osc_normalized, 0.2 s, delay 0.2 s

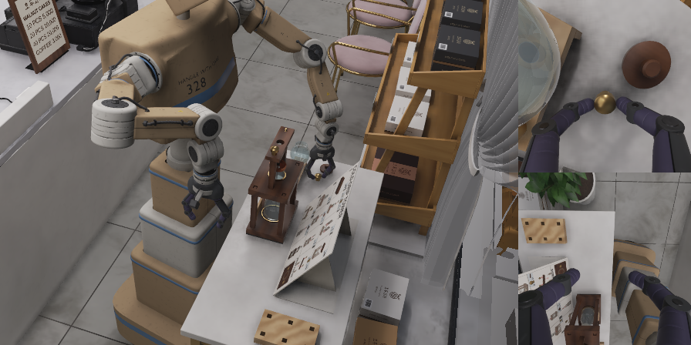R 322 -351 382, 0 0 -100, -98 -18 0, 59, tips 0 -39 146, 0 37 147. L 359 356 23, 0 0 -100, 74 67 0, 26, tips 0 22 145, 0 -20 146. Base. Camera 915 -1233 1483, -34 67 -66, 87 49 5

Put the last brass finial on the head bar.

[0.000, 0.000, 0.000, 0.000, 0.000, 0.000, 0.06, 0.000, 0.000, 0.000, 0.000, 0.000, 0.000, 0.000, 0.000, 0.000, 0.000, 0.000, 0.000, 0.92, 0.000, -0.039, -0.010, 0.000, 0.055, -0.019, 0.000, 0.000, 0.000]
